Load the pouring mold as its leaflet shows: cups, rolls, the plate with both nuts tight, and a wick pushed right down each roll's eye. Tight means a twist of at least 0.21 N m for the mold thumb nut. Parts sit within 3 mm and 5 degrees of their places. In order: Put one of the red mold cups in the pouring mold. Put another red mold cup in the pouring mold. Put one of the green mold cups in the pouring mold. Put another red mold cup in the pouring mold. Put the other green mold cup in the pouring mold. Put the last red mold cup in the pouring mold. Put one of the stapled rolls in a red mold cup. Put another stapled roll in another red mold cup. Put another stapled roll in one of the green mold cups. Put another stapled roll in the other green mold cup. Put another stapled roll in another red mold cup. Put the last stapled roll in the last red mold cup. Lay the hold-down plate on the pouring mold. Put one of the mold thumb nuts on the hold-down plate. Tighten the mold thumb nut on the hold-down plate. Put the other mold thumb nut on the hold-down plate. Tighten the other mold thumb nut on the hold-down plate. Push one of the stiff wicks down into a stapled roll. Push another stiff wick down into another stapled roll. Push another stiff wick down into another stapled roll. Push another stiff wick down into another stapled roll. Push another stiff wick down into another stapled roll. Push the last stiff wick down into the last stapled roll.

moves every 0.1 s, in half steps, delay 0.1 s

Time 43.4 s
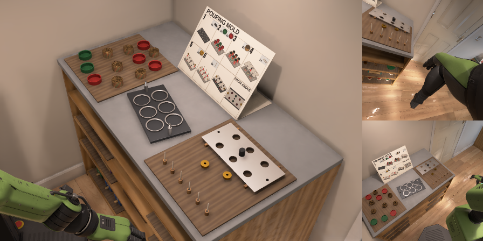C543 R459733386500600500599500516096t515488623i521606624m504606625r487607622e396626362

hold
R505496489497502494500
R511490473494506487500
R515484454489512477500
R515482438485516470500
R511486434483520470500
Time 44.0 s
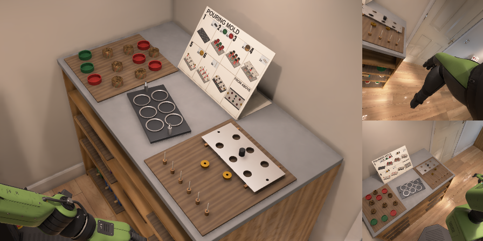C543 R462730378512599494599489510096t515488623i521606624m504606625r487607622e389630358

R506496441483524474500
R499504458484524480500
R497510472484526486500
R497508494487526489500
R498500516491524493500
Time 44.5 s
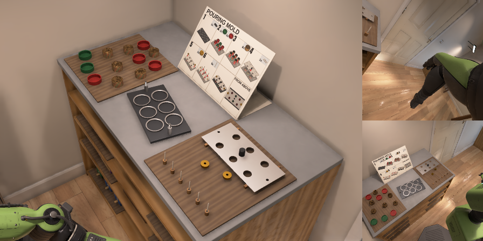C543 R463730365527593475595470492096t515488623i521606624m504606625r487607622e368654354

R502496536494520497500
R506494552494516501500
R509494565496512504500
R514492571499510508500
R517494577501506510500
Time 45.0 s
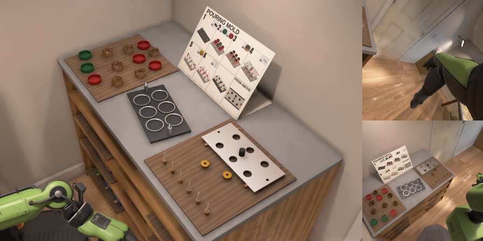C543 R464729377522592467593470478096t515488623i521606624m504606625r487607622e362682365

R517494583506502513500
R520494594508496515500
R524494608510490517500
R525494620514486519500
R526494628516482516500
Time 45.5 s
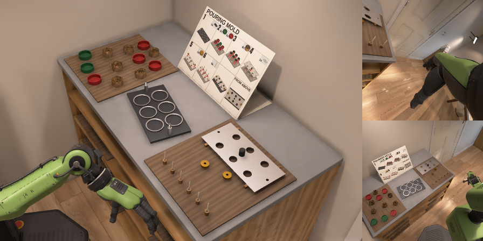C543 R469728402510596473597484479096t515488623i521606624m504606625r487607622e373706391

R527496632518478514500
R525496632517474512500
R521496633517472510500
R519496635515470508500
R517496635515468508500
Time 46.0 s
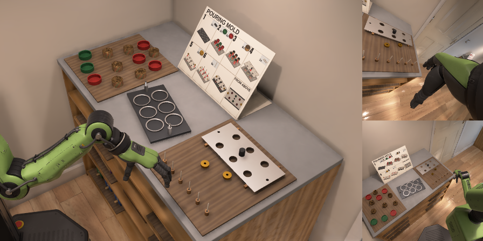C543 R475727438502599490600498500096t515488623i521606624m504606625r487607622e387715422

R513494635515466504500
R507496620512470503500
R502498592508476501500
R500498556506484499500
R500498522
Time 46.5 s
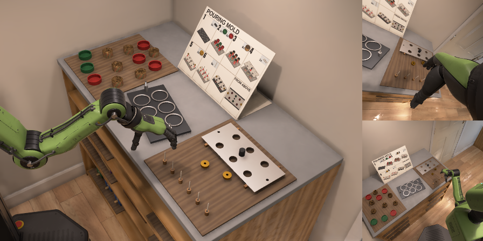C543 R477726468500600499596500527096t515488623i521606624m504606625r487607622e392713447

hold
R500500500
hold
hold
Ri501500500r500489501
Ri502500500m501500500r500458494
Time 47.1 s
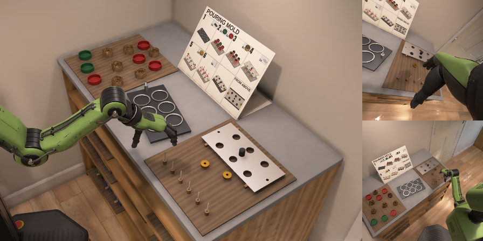C543 R477726469500600500596500528096t515488623i521606624m504606625r487607622e392713449

R500500500i502500500m502500500r502436467
Rr503449447
Rr502477457
Rr501496479
Rr500499493
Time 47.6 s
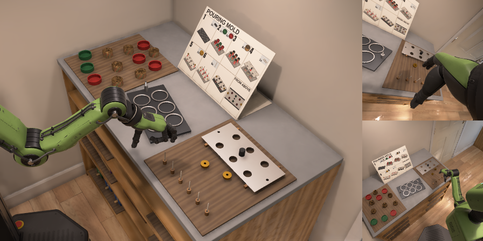C543 R477726469500600500596500528096t515488623i523606624m506606625r490540575e392713449

Rr500500495
R500506500r500501496
R500518500e500518500
R500534500e502536500
R500546500e500546500
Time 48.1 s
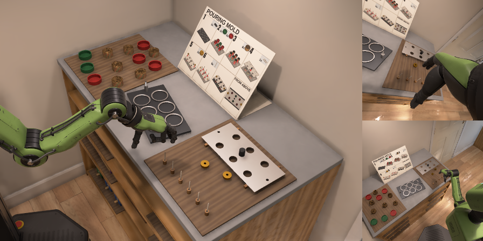C543 R477727469500600500596500528096t515488623i523606624m506606625r490540566e392714449

R500554500e496546498
R500552500e496544498
R500544500e500542500
R500538500e502542500
R500540500e502542500
